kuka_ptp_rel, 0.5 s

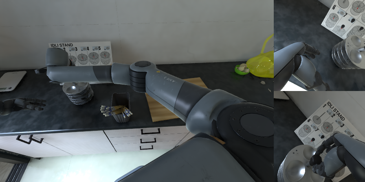R joints 75 11 -69 59 38 -71 70, 713 88 196, 1 0 -100, 100 -5 1, 13, tips 16 25 123, 25 65 125, 6 45 64, -14 43 56. L joints 57 71 -81 66 -40 48 -160, 624 273 149, -22 -79 -57, -81 -18 56, 96, tips 17 13 122, 29 -106 123, 6 -107 125, -18 -107 121. Torso joints 756. Camera 118 -34 655, 57 -28 -77, -44 -90 0

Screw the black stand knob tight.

R: PTP_REL {A1 -0.17, A2 0.34, A3 0.08, A4 0.50, A5 -0.09, A6 -0.12, A7 0.04}
R: GRIP(16.0)
R: SET_thumb({thumb_x -11.4, thumb_y -30.5, thumb_z 10.2})
R: SET_index({index_x 2.5, index_y 32.2, index_z 13.3})
L: PTP_REL {A1 0.04, A2 0.04, A3 -0.03, A4 0.13, A5 -0.08, A6 -0.08, A7 0.11}
